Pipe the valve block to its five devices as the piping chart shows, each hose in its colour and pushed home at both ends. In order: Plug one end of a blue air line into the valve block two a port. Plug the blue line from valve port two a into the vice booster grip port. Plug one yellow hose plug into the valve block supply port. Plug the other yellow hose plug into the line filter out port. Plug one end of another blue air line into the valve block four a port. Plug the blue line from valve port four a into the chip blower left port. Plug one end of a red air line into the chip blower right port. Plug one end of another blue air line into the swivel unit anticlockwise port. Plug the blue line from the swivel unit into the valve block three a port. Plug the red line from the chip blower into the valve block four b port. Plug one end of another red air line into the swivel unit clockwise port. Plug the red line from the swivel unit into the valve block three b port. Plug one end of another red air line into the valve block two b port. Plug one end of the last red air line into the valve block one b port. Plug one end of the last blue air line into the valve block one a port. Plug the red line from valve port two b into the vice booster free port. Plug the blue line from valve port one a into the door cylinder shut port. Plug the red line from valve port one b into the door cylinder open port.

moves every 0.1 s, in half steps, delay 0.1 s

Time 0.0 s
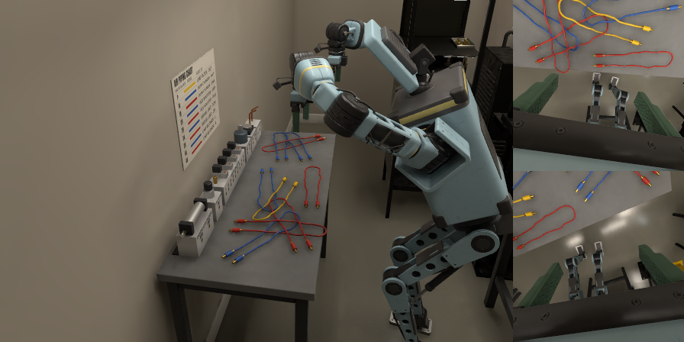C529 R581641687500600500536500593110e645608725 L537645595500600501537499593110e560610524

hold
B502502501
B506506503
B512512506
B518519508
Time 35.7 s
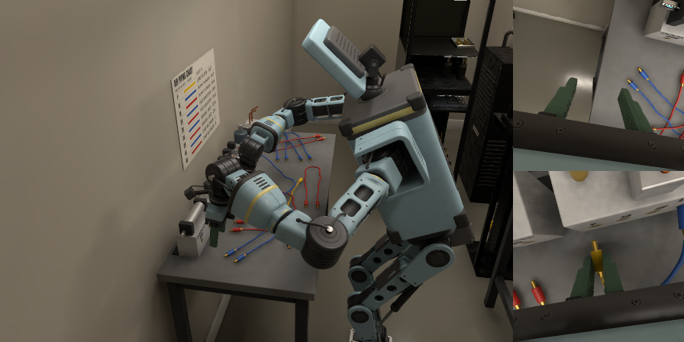C529 R476722601471595506522500598014e538658659 L467685490483598504523500597060e536657446

R490500511
R490498509
R491500504
R488500503
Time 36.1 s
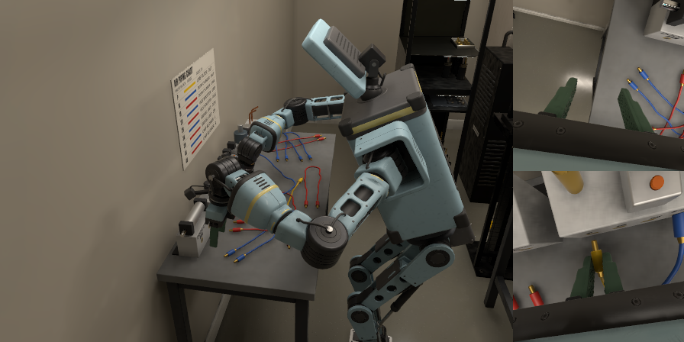C529 R474722604470595506521500598014e538658660 L467685490483598504523500597060e536657446

R486500501500500502500
R484498504
R479500505501500504500
R473498508
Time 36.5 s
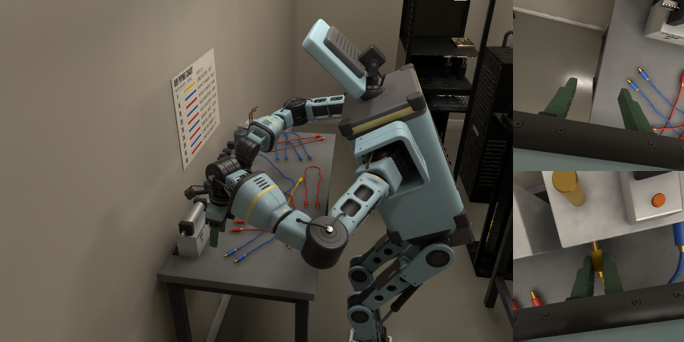C529 R472722604470595507521500598014e538658659 L467685490483598504523500597060e536657446

R469498509501502506500
R467498510 L498502500
R469498509502500508500
hold
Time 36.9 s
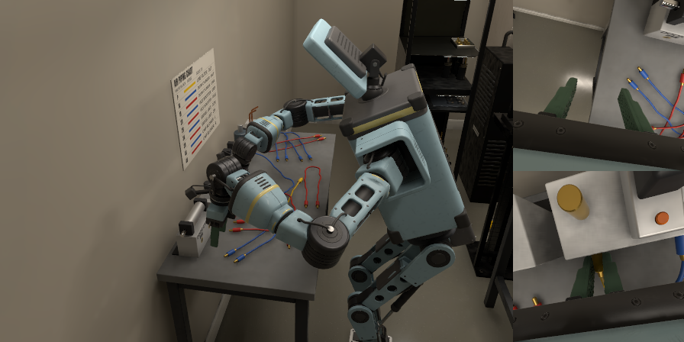C529 R469722605469595507522500598014e538658657 L468685490483598504523500597060e536657446

hold
R485498506501502504500
R495498503
R499498502500500502500
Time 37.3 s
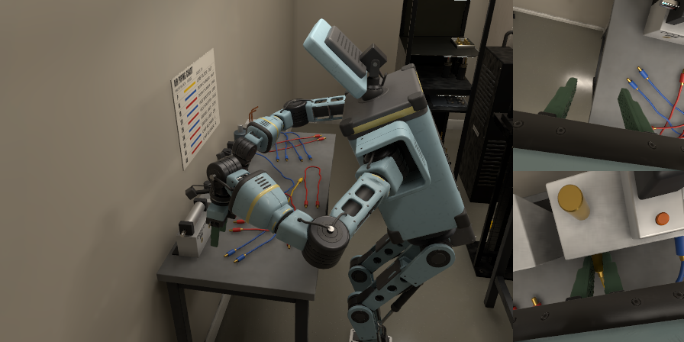C529 R469722605469595507521499598014e538658657 L468685490483598504523500597060e536657446

R502498500
R502498500
hold
hold
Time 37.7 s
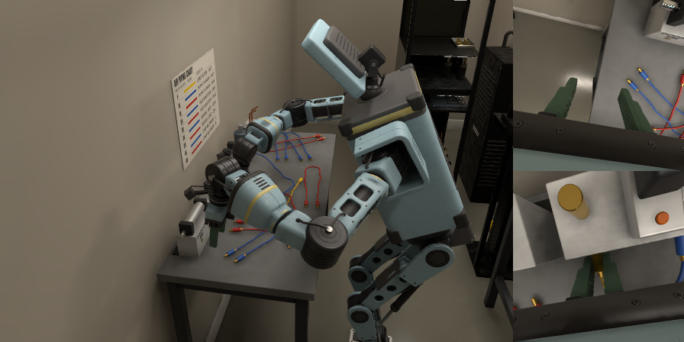C529 R469722605468594507521499598014e538658657 L467685490483598504523500597060e536657446

R502498500500500500515 L507502513500504500468
L515504529500510500500
L525510554500518502500
R500498502 L536514574501526504500
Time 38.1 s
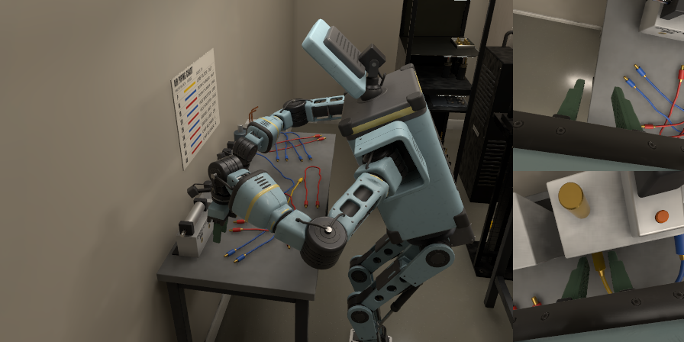C529 R469722605468594507521500598029e538658657 L469686494483598505528500596033e535658446

R504490501 L545518594503534503500
R510478500500500498500 L552518607503538505500
R519464504499500496500e502476518 L555520612503540505500
R530452515499500494500e508468535 L555518612503540503500
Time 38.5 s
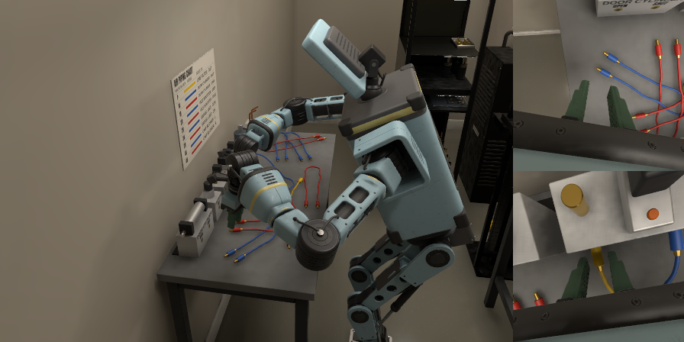C529 R471719605469595507521500598029e538657658 L479690515481598511551501586028e532662450

R542448537499500494500e517468556 L553518613505540503500
R548450563499500494500 L554520615505540505500e463526554
R550458591499502494500 L556520614505540503500
R555466610 L556518614505540503500
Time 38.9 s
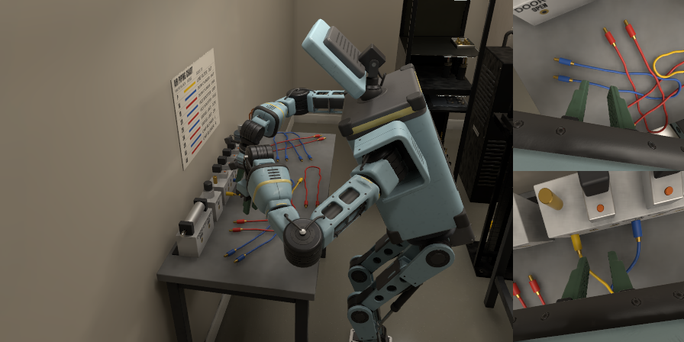C529 R480708615472596506521500598029e541651669 L491694540482597518574501567028e525668460

R555472619499500494500 L556520614507540503500
R555472621e578480597 L556520614507540503500
R553474619499500494500e579478584 L553520613507540503500
R553474619499500494500e586484576 L553518611507540503500
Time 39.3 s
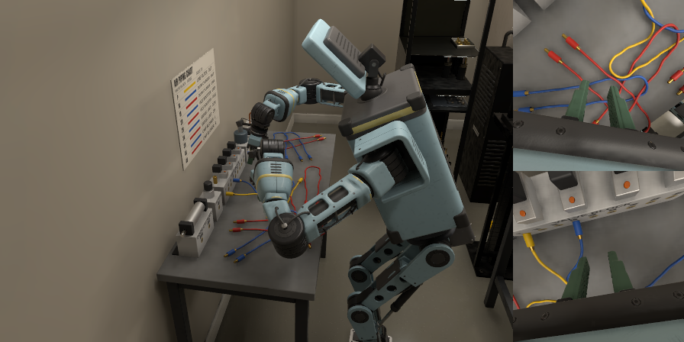C529 R491701640475597506521500598029e556647691 L503698565488596527591500542028e517675477

R553472619499500494500e590488569 L555518610507540503500
R555472619e592486560 L555520612506540501500
R555474619501500494500 L555520612506540501500
R553472619501500494500 L555518612506540501500
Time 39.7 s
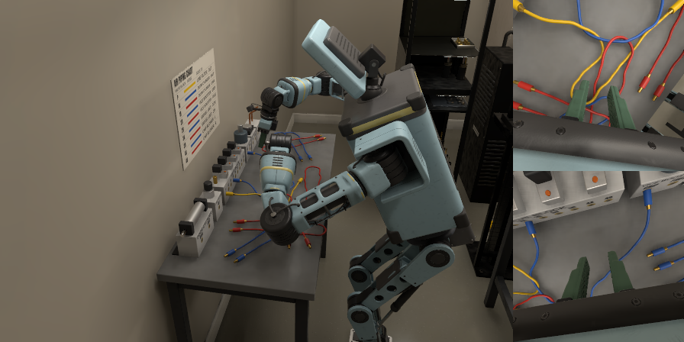C529 R503695665478597505521500598029e575644706 L515703589496594533599500513028e513680497

R552472617499500494500 L555520610506540501500
R552472617499500496500 L553520613506540501500
R548476608499500496500 L554520615506540499500
R542480591 L555520612508538498500
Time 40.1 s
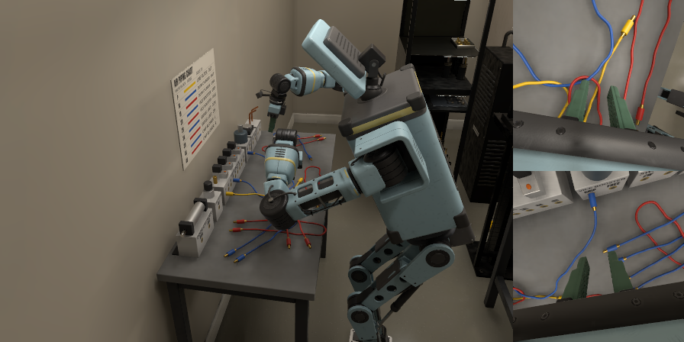C529 R514689690482598504521500598029e595642714 L527707613506593537599500483028e513682519

R529486563501500498500e539490507 L551522605508536498500
R517490539 L545526594506534499500
R507494519 L533532572504526499500
R501498506500502498500 L522534550504516499500
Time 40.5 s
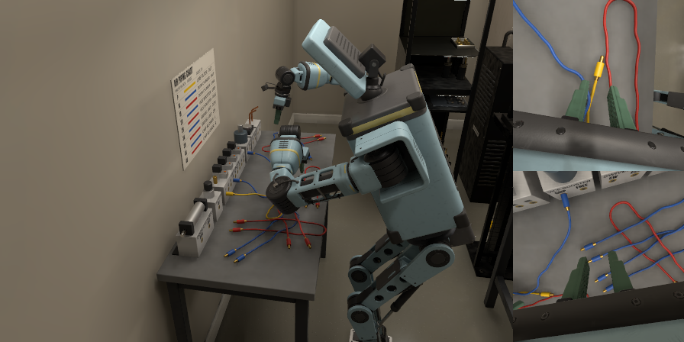C529 R520686703483598504521500598029e604641716 L537713635517591537590500457028e519682539

L510530526504508499500
L502524510502504500500
L500514500
hold
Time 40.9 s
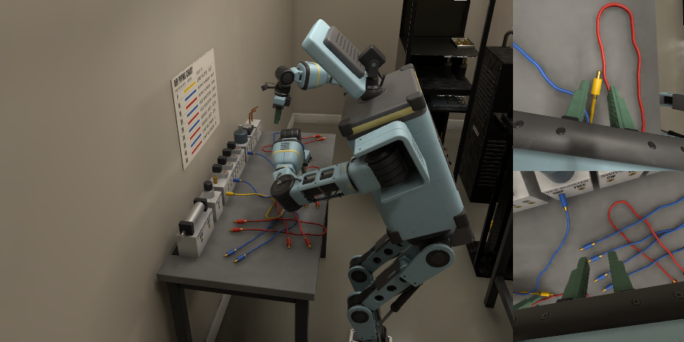C529 R520686703484599504522500598029e604641716 L540719640520591537588500452028e522684545

hold
L498508499500498500493e497498497
L498518499500496500500
L498522499500494500500
